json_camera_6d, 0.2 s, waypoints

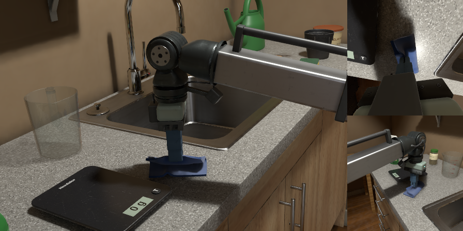R 4 81 915, 7 93 36, 10 -37 93, 3. Camera 1353, -7 -93 -36
{"arm": {"position": [0.004, 0.081, 0.915], "rotation": [-0.993, 0.030, 0.114, 0.095, -0.367, 0.925], "gripper": 0.003}}

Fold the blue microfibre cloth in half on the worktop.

{"arm": {"position": [0.005, 0.093, 0.913], "rotation": [-0.993, 0.029, 0.114, 0.096, -0.366, 0.926], "gripper": 0.000}}
